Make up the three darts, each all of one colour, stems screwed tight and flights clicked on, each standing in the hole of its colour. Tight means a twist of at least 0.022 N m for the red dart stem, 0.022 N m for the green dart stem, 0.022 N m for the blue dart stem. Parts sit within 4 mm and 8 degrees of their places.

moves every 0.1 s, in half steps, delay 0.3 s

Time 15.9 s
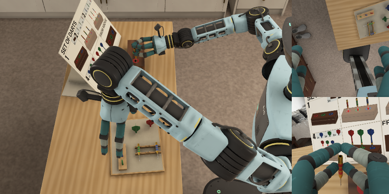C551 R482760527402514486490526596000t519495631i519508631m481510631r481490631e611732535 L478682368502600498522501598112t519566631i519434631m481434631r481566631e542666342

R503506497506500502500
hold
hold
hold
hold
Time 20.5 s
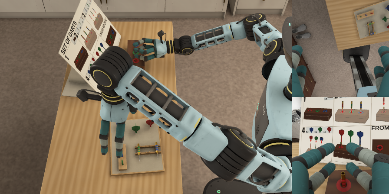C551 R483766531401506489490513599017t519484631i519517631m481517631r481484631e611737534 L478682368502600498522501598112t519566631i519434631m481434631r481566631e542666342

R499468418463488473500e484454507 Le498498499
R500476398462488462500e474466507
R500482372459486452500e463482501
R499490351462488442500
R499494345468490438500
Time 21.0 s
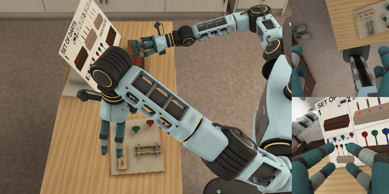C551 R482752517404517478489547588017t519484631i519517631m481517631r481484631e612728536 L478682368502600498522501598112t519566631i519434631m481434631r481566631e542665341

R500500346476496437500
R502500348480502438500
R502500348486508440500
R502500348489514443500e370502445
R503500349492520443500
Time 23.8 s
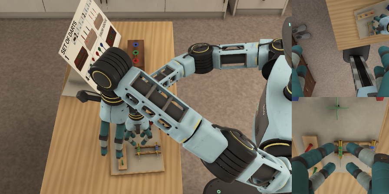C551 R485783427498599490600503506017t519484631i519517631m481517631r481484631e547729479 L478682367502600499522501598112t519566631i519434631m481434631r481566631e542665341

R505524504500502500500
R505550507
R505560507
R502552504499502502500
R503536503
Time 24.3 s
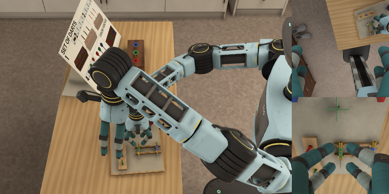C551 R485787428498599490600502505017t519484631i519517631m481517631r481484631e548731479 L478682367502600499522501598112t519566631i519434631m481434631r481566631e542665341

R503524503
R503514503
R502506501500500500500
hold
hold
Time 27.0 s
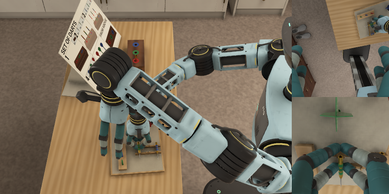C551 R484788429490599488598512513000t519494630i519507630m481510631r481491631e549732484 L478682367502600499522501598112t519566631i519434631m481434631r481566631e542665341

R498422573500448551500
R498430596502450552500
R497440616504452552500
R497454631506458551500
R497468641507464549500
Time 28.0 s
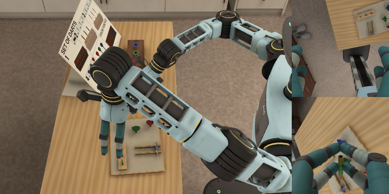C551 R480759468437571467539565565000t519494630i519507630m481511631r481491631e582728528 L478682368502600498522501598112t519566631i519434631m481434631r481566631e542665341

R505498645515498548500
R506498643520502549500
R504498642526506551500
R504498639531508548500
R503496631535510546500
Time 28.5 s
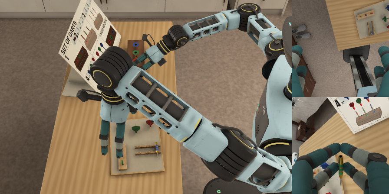C551 R481757499418549470513567573000t519494630i519507630m481511631r481491631e603726535 L478682368502600498522501598112t519566631i519434631m481434631r481566631e542665341

R502496612536510539500e523512500 Le497502503
R502496594535510533500e518540494 Le497500503
R502498581532508528500e518574484 Le499502504
R503500579533508526500e517604473
R505506593542510528500e512636450 Le497502503
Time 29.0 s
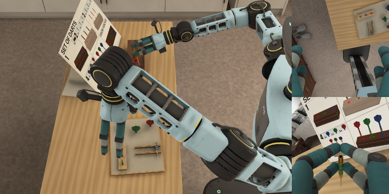C551 R482755524405527483499551586000t519494630i519507630m481511631r481491631e611725536 L478682368502600498522501598112t519566631i519434631m481434631r481566631e542665341

R508516602553510530500
R511538586555510524500
R508552550547506515500
R502546517531502507500
R499530502517500504500
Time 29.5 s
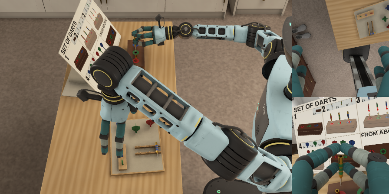C551 R483757543401509496498518598000t519494630i519507630m481511631r481491631e613753526 L478682368502600498522501598112t519566631i519434631m481434631r481566631e542665342

R500512497
hold
hold
hold
hold
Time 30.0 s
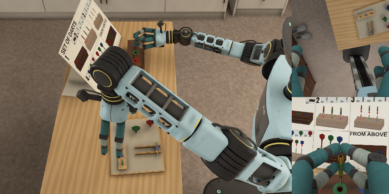C551 R483764546400507498498504600000t519494630i519507630m481511631r481491631e610763518 L478682368502600498522501598112t519566631i519434631m481434631r481566631e542665342

hold
R501496496
R499496494
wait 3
R503508497
R505518497
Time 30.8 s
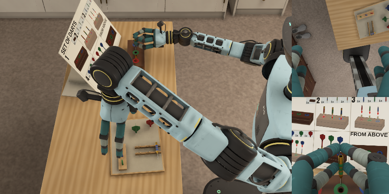C551 R483764545400507498498504600000t519494630i519507630m481511631r481491631e610763518 L478682368502600498522501598112t519566631i519434631m481434631r481566631e542665342

R504528498
R504530498
R501532498
R501532498
R501532498
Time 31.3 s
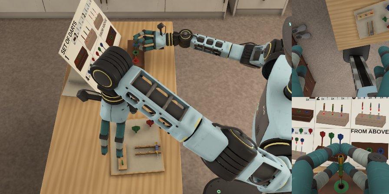C551 R483768545400507498498504600000t519494630i519507630m481511631r481491631e609764517 L478682368502600498522501598112t519566631i519434631m481434631r481566631e542665342

R501528498501500498500
R501524498
R501518498
R503512497e490510484
R501506498
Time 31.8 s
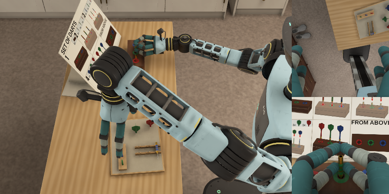C551 R483775545400507498498504600000t519494630i519507630m481511631r481491631e607768512 L478682368502600498522501598112t519566631i519434631m481434631r481566631e542665342

R501502498
hold
hold
hold
hold
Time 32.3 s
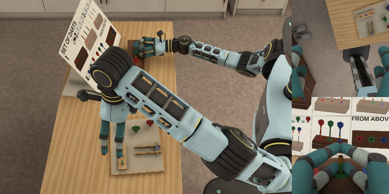C551 R483777545400507498498504600000t519494630i519507630m481511631r481491631e605770510 L478682368502600498522501598112t519566631i519434631m481434631r481566631e542665341

hold
R503498500
hold
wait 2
Rt500501500i500498499m500494498r500506498
Rt500496501i500502500m500499499r500500499
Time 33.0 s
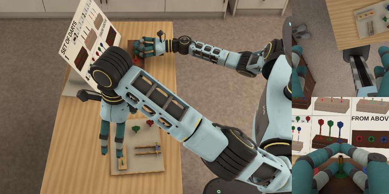C551 R483777545400507498498504600000t519494630i519507630m481511631r481491631e605770510 L478682368502600498522501598112t519566631i519434631m481434631r481566631e542665341

Rt500492501i500508501m500504500r500495500
Rt500491501i500509501m500506500r500493500
Rr500494500
Rt500497500
hold
hold
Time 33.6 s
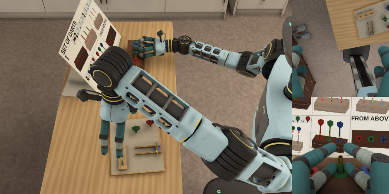C551 R483777545400507498498504600012t519485631i519514631m481515631r481486631e606770510 L478682368502600498522501598112t519566631i519434631m481434631r481566631e542665341

R501490498
R504474498
R504448495493500502500
R506418492479502504500
R508400478459500503500
R509394456443498498500
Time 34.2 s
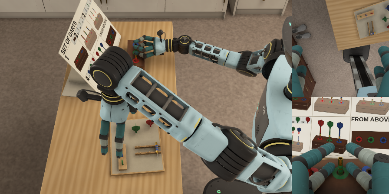C551 R483775545400507498498504600016t519484631i519516631m481517631r481483631e607768512 L478682368502600498522501598112t519566631i519434631m481434631r481566631e542665341

R512406428431492491500
R512428402424488480500
R514454396430486475500
R514476409443488472500
R516488428457490473500r500501500
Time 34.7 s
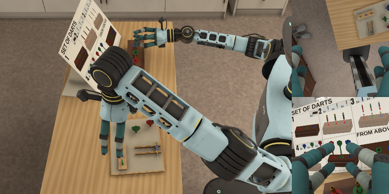C551 R484756540400507495498533594016t519484631i519516631m481517631r481483631e615754525 L478682368502600498522501598112t519566631i519434631m481434631r481566631e542665341

R514492437463492476500
R515494427464492471500
R513496398457492461500
R515498373453492450500
R517502354452492441500
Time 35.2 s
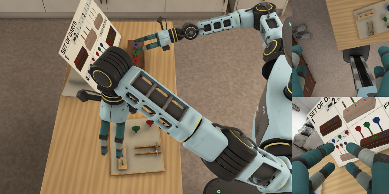C551 R486750523404521482501569572016t519484631i519516631m481517631r481483631e616726536 L478682368502600498522501598112t519566631i519434631m481434631r481566631e542665341

R520502350459494439500
R522502348466494437500
R522500348475496439500e409528483
R522500348483498438500
R522500348492502440500
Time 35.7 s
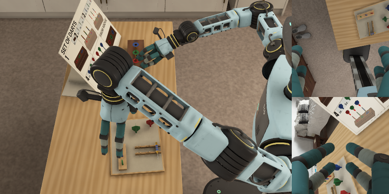C551 R488752498417545466526584547016t519484631i519516631m481517631r481484631e611726536 L478682368502600498522501598112t519566631i519434631m481434631r481566631e542665342

R523500349499506443500
R525500348504510444500
R528504350510516446500
R528516356514522444500
R527536370517530444500e377480391
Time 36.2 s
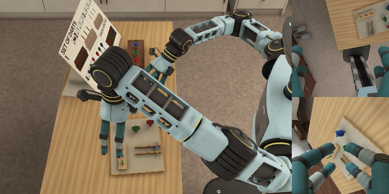C551 R493756466444572459562569537017t519484631i519516631m481517631r481484631e588732530 L478682368502600498522501598112t519566631i519434631m481434631r481566631e542665341

R524552391517532447500e398480390
R518560420516532454500
R514564447514530463500
R511568468512528469500
R509566479510526472500
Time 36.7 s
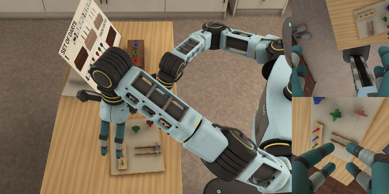C551 R499763437473593474590534528017t519484631i519516631m481517631r481484631e560730509 L478682368502600498522501598112t519566631i519434631m481434631r481566631e542665341

R506558487508520478500
R505546494505516484500
R504532498505510491500
R503518500502506494500
hold
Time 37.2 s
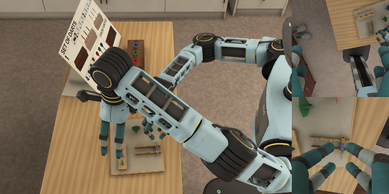C551 R502778430493599487599508511017t519484631i519516631m481517631r481484631e553732495 L478682368502600498522501598112t519566631i519434631m481434631r481566631e542665341

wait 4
R503500503
hold
hold
hold
R502526504500502500500
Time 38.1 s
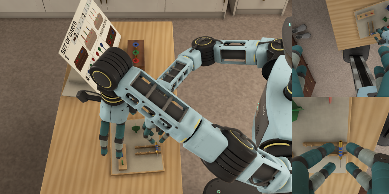C551 R502783430498599489600503506017t519484631i519516631m481517631r481484631e552734493 L478682367502600499522501598112t519566631i519434631m481434631r481566631e542665341

R502550504502504501500
R501560506
R502550504500502500500
R503536503
R504526501
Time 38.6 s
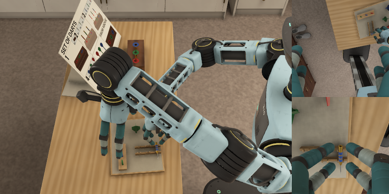C551 R502790430498599490600503504017t519484631i519516631m481517631r481484631e553736493 L478682368502600499522501598112t519566631i519434631m481434631r481566631e542665341

R503514500
hold
hold
hold
hold
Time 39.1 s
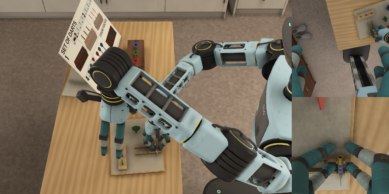C551 R502795431498599490600502504017t519484631i519516631m481517631r481484631e554738492 L478682368502600498522501598112t519566631i519434631m481434631r481566631e542665341

R503498500t500505500i500494500m500494500r500506500
hold
Rt500506500i500494500m500494500r500506500
Rt500506500i500494500m500494500r500506500
Rt500506500i500494500m500494500r500506500
Rt500505499i500494499m500499499r500501499
Rt500502499i500496498m500493497r500507497
Rt500502498i500495497m500492496r500508496
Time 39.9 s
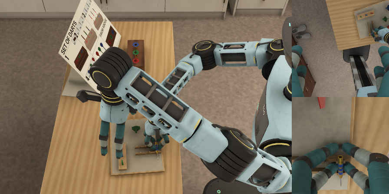C551 R502795430498599489600503504001t519492631i519509631m481511632r481490632e554738492 L478682368502600498522501598112t519566631i519434631m481434631r481566631e542665341

Ri500496497
R503498500
hold
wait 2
R502488501
R500472503499496504500
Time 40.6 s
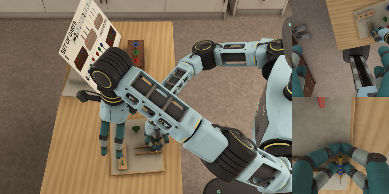C551 R502795430498599490600503504000t519493630i519506630m481510632r481490632e554738492 L478682368502600498522501598112t519566631i519434631m481434631r481566631e542665341

R498436512493484518500
R497406523488470531500
R495392545486460543500
R491396565484458549500
R486410594486462553500
R483424617486466553500
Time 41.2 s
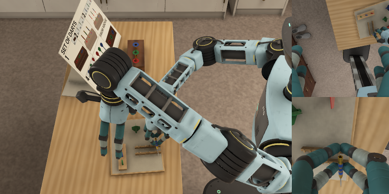C551 R501783432488598484598515515000t519493630i519506630m481510632r481490632e556734501 L478682367502600499522501598112t519566631i519434631m481434631r481566631e542665341

R481442636489472552500
R480460646492478552500
R480476653494486552500
R482486657498492550500
R483492658503496551500
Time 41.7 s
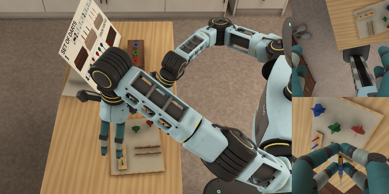C551 R496765450460586469580549534000t519493630i519506630m481510632r481490632e572731521 L478682368502600499522501598112t519566631i519434631m481434631r481566631e542665341

R483494658508500550500
R482496657514502552500
R483496656520504552500
R483496653530504552500
R485494652537506553500
